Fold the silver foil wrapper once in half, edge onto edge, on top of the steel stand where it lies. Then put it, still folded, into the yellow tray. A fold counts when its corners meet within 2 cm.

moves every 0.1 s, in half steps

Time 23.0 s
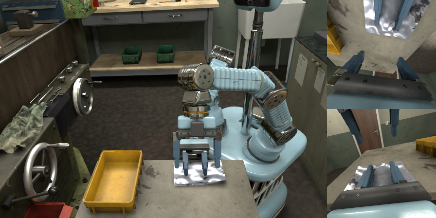C530 R509641407493500400400500507046e547598523 L508623392497591458600500495093e573601455

R503502545 L501492516493472515460
R503502545 L499492517492468517461
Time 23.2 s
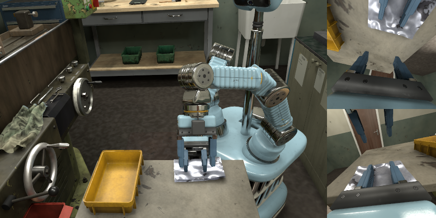C530 R510641411493500400400500507046e548596526 L508622393497590456600505504064e574599456

R501502534 L499492517491466518500
R501502521 L499492517492466519500
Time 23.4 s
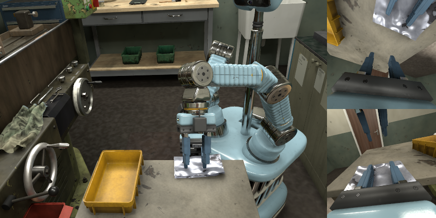C530 R510641414493500400400500507046e547594529 L508622394497588453598512515040e576597458

R501500511 L499492517492466519500
R499496507 L499492517494466518500e512490507
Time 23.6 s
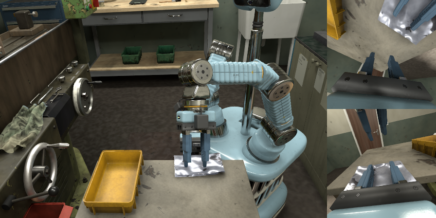C530 R510641415493500400400500507046e548594529 L508621396496587450594519527040e578596459

R498480506 L499494517494464518500
R499454504 L501494516494464518500
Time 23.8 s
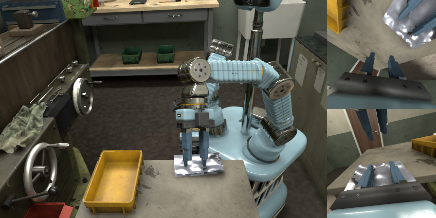C530 R510640416493500400400500507046e547593530 L508621397497585448589526538040e579595460

R501446516 L501492516491466518500
R502458537 L501492516491466518500
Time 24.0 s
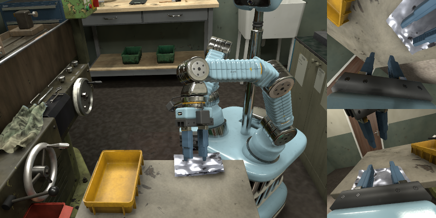C530 R510634417493500400400500507046e546591534 L508620399498584445582533548040e579594461

R505472562502496504500 L501492516492466519500
R508482585505490509500e478468584 L501492516494466518500
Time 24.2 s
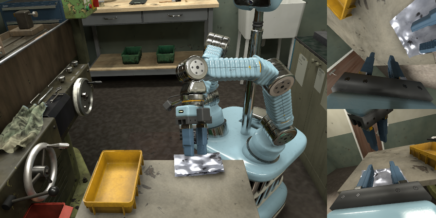C530 R510632422494500400400499506046e545588541 L509619400499582443573539556040e580593463

R510486601508484516500 L502494517494464518500
R508486607510480520500 L501494518491464518500
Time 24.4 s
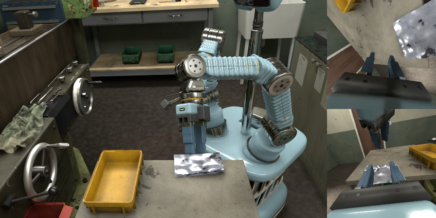C530 R511631429497502400400496502046e542585551 L509619401501581442565544562040e579593464

R503480604511476521500 L502494517491466518500
R498474597512474524500 L501492518492466517500
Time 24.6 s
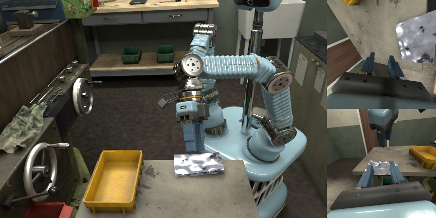C530 R512629443506507400401487493046e534583564 L509618403503579439551551569040e579592465

R494470589512472524500 L502494517494466518500
R491470584513474525500 L499494517494466518500
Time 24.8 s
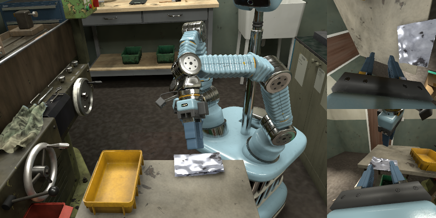C530 R512626452515512402404479483046e523584578 L509618405506578438539556573040e579592466

R488470577513476523500 L501496518492468517500
R486470573511478521500 L501496521492470517500
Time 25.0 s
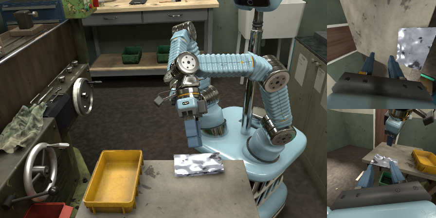C530 R511623460522517404408472474046e513588591 L509617407509577437527560576040e578592468

R486470570508478522500 L503500525491470515500
R485468572510476523500 L505508539489474514500
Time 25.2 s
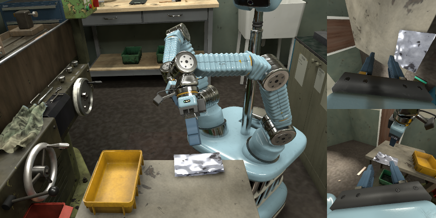C530 R510620467528522406412466466046e507593599 L509617409511575435515563576040e578592469

R485470575513476523500 L505520552487478510500
R488476564512482520500 L507524553488486506500
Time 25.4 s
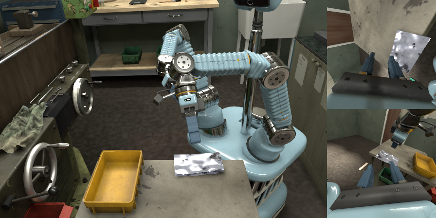C530 R509617474533528410418461458046e508594604 L510619414513573433506567574040e579590471

R492484547509486515500 L503526548489494501500e509486537
R496488535507488511500 L501524541491498498500e500482568
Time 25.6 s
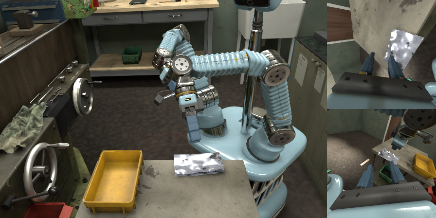C530 R508615479536533413423458453046e509595607 L511622419514570430504570571040e580589474

R494486534505490509500 L501522541493498499500e491484594
R495486536504490511500 L503522542492498501500e489490605
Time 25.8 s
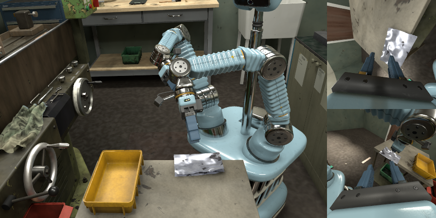C530 R507614482538536415426456449046e509596609 L510625423515568428504572569040e579587483

R492482547506486515500 L506530551489498501500e484498625
R490478558509482517500 L507536559487496500500e478510642
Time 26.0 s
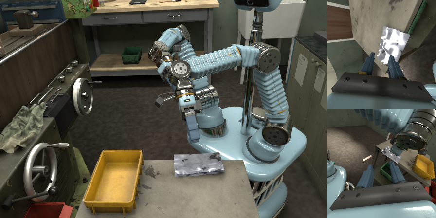C530 R507612486540539417430454445046e509597610 L511628427515566426503575567040e578587495

R487472569511478519500 L508544552487496500500e474522632
R487472576511476521500 L506554528492496501500e471528596
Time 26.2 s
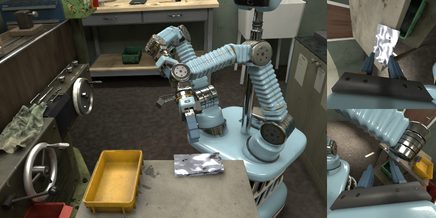C530 R505610493543545421438452439046e510598612 L512633433516562423502578563040e576589509

R486472573511478521500 L504558501496498502500e469526562
R488476561509482517500 L501550483e467522535
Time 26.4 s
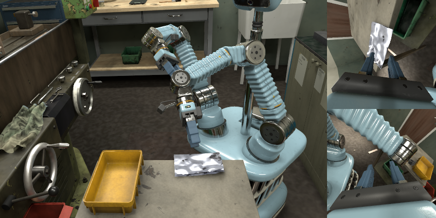C530 R504607501545551427447449432046e510599614 L512639434516561422501579562040e572592517

R494484541507488511500 L500536470e468520518
R498492519504492505500 L501522463e469518507
